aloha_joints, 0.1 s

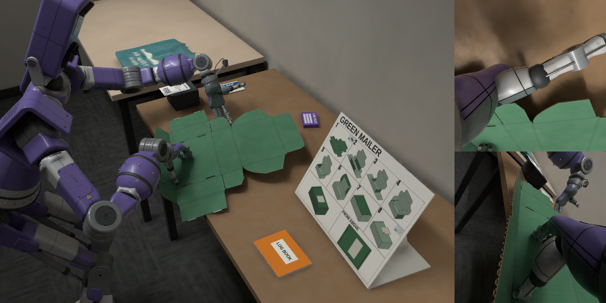R joints 70 47 -53 124 54 -56 -12, 460 -45 797, 26 7 -96, 31 94 16, 96, tips 15 -10 122, 21 106 124, 4 106 125, -13 107 122. L joints 89 34 -35 60 82 -82 121, 679 192 855, 36 -90 -24, 9 -22 97, 80, tips 123 -11 37, 21 -106 124, 4 -106 125, -12 -107 122. Torso joints 329. Base. Camera 475 -1444 1818, 9 82 -57, 99 -15 -7
[1.554, 0.601, -0.613, 1.054, 1.437, -1.423, 2.111, 0.83, 0.123, -0.011, 0.037, 0.021, -0.106, 0.124, 0.004, -0.106, 0.125, -0.012, -0.107, 0.122, 1.230, 0.812, -0.927, 2.171, 0.946, -0.973, -0.205, 1.00, 0.015, -0.010, 0.122, 0.021, 0.106, 0.124, 0.004, 0.106, 0.125, -0.013, 0.107, 0.122, 0.329, 0.000, 0.000, 0.000]

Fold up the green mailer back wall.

[1.567, 0.555, -0.628, 1.049, 1.408, -1.405, 2.146, 0.83, 0.123, -0.011, 0.038, 0.021, -0.106, 0.124, 0.004, -0.106, 0.125, -0.012, -0.107, 0.122, 1.222, 0.813, -0.927, 2.166, 0.948, -0.956, -0.212, 1.00, 0.015, -0.008, 0.123, 0.021, 0.106, 0.124, 0.004, 0.106, 0.125, -0.013, 0.107, 0.122, 0.329, 0.000, 0.000, 0.000]
